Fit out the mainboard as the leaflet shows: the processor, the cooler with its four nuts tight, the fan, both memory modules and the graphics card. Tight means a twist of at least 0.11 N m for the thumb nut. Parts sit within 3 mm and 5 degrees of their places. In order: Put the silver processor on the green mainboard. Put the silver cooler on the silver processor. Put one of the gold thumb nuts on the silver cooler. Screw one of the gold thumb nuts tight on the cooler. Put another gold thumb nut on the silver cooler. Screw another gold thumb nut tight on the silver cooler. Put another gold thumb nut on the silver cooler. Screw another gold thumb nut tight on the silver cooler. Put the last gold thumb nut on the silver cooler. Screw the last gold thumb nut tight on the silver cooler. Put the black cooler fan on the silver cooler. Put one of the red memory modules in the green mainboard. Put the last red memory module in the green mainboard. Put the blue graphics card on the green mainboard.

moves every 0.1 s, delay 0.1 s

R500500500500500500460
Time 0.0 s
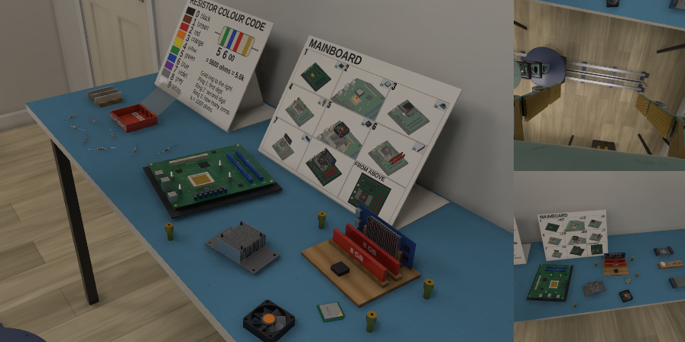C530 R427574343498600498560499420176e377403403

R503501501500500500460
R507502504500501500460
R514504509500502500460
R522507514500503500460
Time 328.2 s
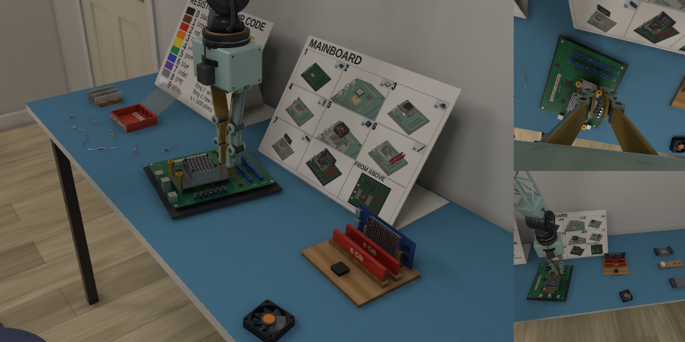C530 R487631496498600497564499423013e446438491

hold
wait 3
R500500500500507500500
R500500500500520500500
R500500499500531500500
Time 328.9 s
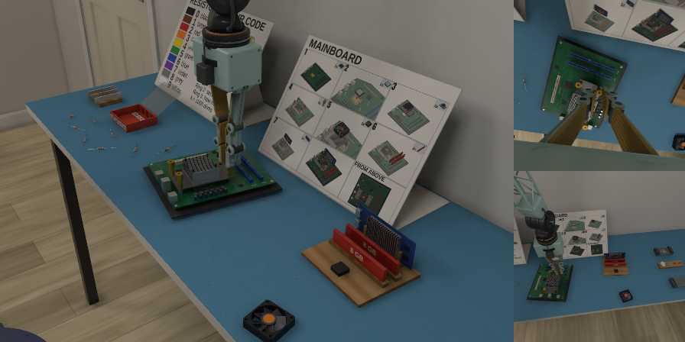C530 R487631496498600497558499419012e446438491

R500500499499536500500
R500500499499536500500
R500500500500536500500
R500500501500536500500
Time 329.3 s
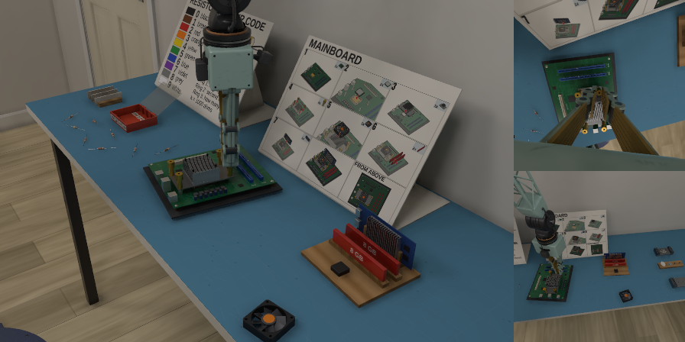C530 R487631496496600498511498401012e446438491

R500500500500536500500
R500500500500536499500
R499500500500536499500
R500499501499536500500
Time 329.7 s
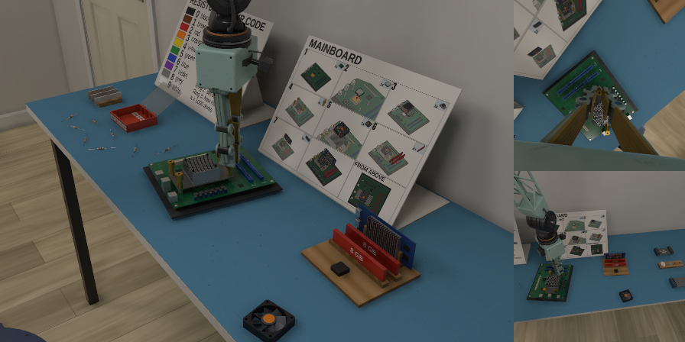C530 R486631497496600500459499409012e447438490

R500499500500536501500
R500499500501536500500
R500499500500536499500
R500499500499536500500
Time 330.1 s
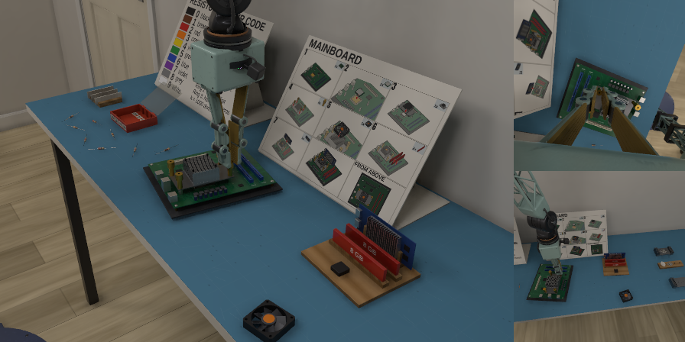C530 R486631497497600502418499442012e447438490

R500499500500535501500
R500499500501536500500
R500499499500536499500
R500499500499535500500
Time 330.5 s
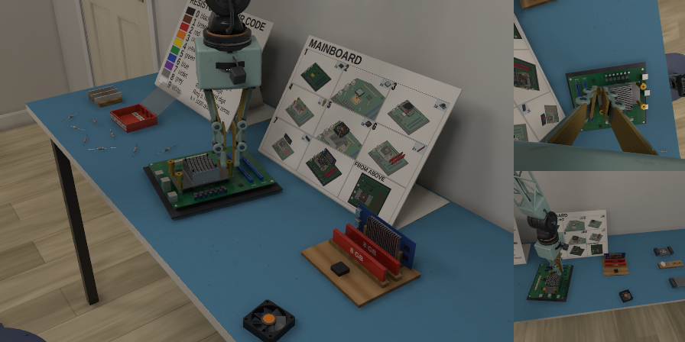C530 R486631498498600504400498492012e447438490

R500499500500535500500
R500499500500536500500
R500499500500536500500
R500499500500536500500
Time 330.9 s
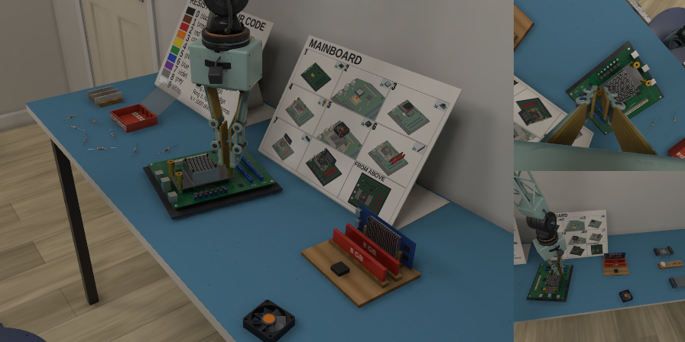C530 R486632498500600504409499542012e447438490

R500499500500536500500
R500499500500527500500
R500499500500513500500
hold
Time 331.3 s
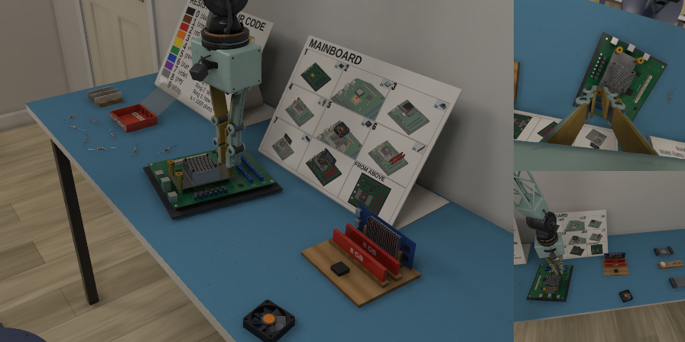C530 R487632498502600503436499577012e446438490

hold
R500500500500500500514
R500500500500500500509
hold
hold
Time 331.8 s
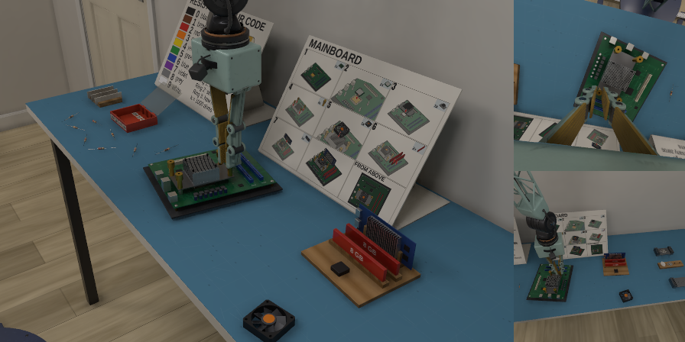C530 R487632498502600503436499577020e446438490

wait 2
R500500500500497500500
R500500500500484500500
R500500500500471500500
R500500500500465500500
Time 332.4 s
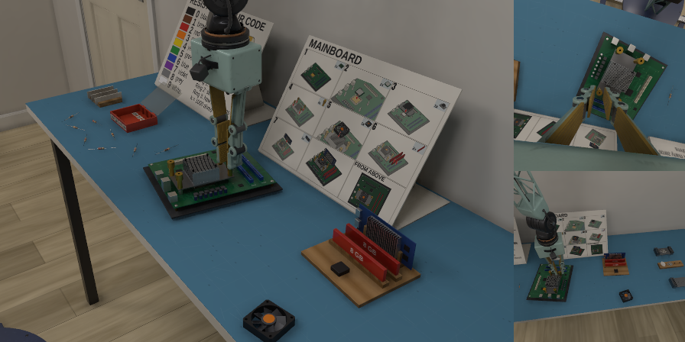C530 R487632498501600503430499571022e446438490

R500500500500464500500
R500500500500463500500
R500500500500464500500
R500500500500464500500
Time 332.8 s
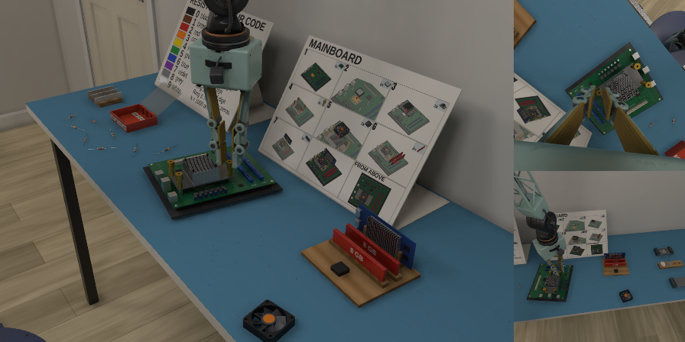C530 R486631498500600503403499526022e446438490

R500500500500464500500
R500500501500464500500
R500500501500464501500
R500500500500464501500
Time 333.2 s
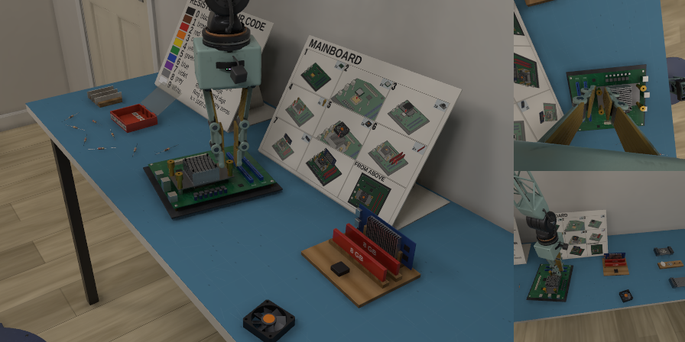C530 R486632498498600503403499474022e447438490

R500500499500464500500
R499500499500465500500
R499500500500465500500
R500500501500464500500
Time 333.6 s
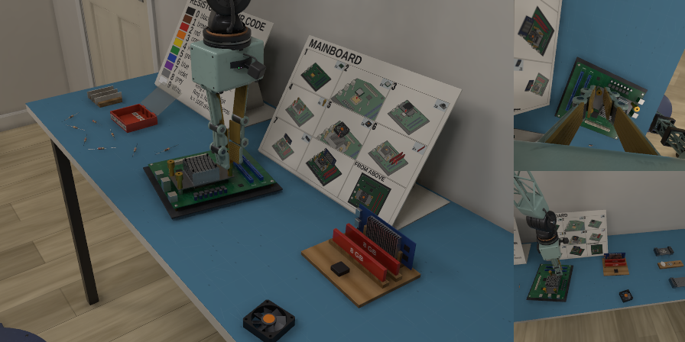C530 R486631497496600501430498429022e447438490

R500500500500464500500
R500500500500464500500
R500500500500464500500
R500500500500464500500
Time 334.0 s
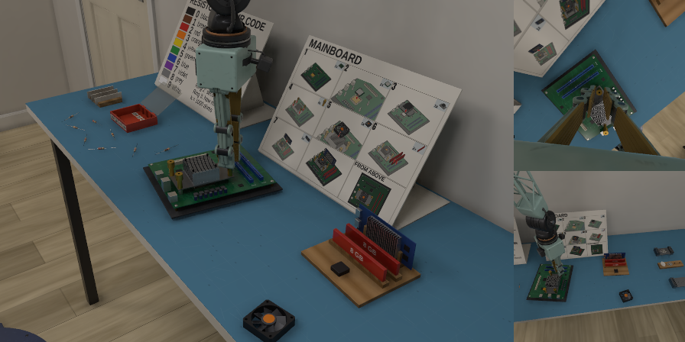C530 R486632497496600499475498403022e447438491

R500500500500464500500
R500500500500464500500
R500500500500464500500
R501500500500465500500
